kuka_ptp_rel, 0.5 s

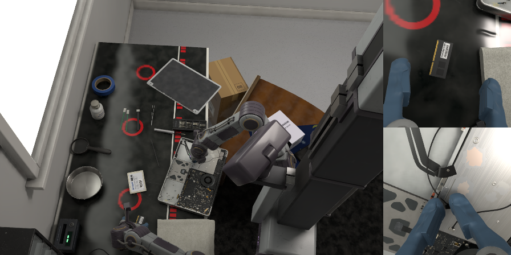R joints 149 10 6 119 19 -25 47, 369 -260 39, 7 -10 -99, -83 -55 0, 6. L joints 112 9 43 44 28 -70 69, 542 95 108, -3 -55 -84, -100 7 0, 72. Torso joints 305. Base. Camera 301 486 1491, 7 -53 -85, -98 -20 4

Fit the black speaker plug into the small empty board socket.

R: PTP_REL {A1 -1.54, A2 -0.12, A3 1.35, A4 -0.74, A5 1.87, A6 -0.31, A7 8.75}
R: GRIP(8.0)
